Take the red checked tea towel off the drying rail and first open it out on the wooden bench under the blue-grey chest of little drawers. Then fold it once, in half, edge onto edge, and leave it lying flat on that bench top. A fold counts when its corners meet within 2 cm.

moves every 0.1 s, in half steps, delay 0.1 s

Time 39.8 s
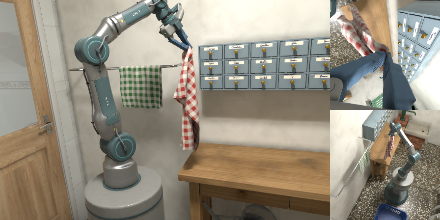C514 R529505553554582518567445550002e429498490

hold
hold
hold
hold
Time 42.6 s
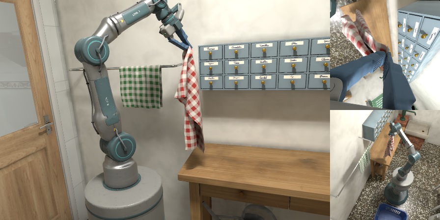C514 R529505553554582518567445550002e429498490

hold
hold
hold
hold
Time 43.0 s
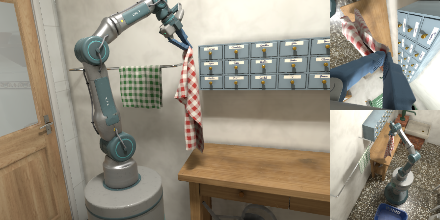C514 R529505553554582518567445550002e429498490

hold
hold
hold
hold
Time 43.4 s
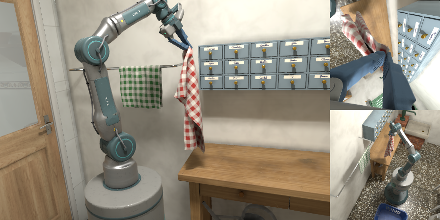C514 R529505553554582518567445550002e429498490

hold
hold
hold
hold
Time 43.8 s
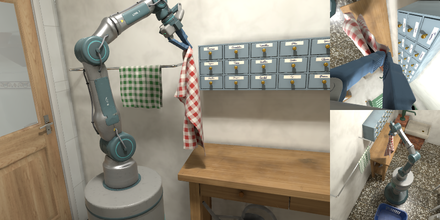C514 R529505553554582518567445550002e429498490

hold
hold
hold
hold
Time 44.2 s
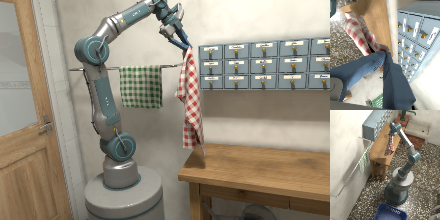C514 R529505553554582518567445550002e429498490

hold
hold
hold
hold
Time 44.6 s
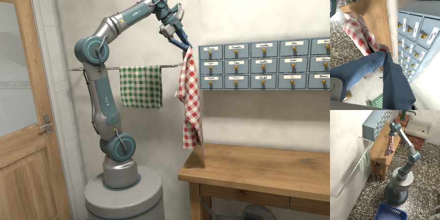C514 R529505553554582518567445550002e429498490

hold
hold
hold
hold
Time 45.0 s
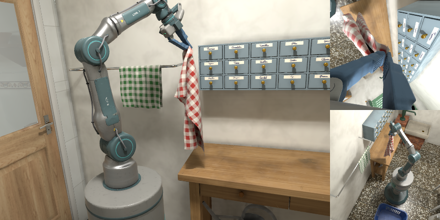C514 R529505553554582518567445550002e429498490

hold
hold
hold
hold
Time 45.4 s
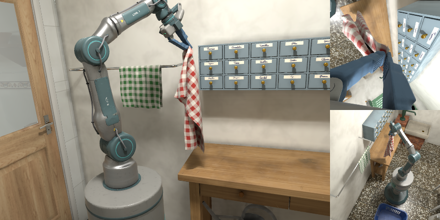C514 R529505553554582518567445550002e429498490

hold
hold
hold
hold
hold
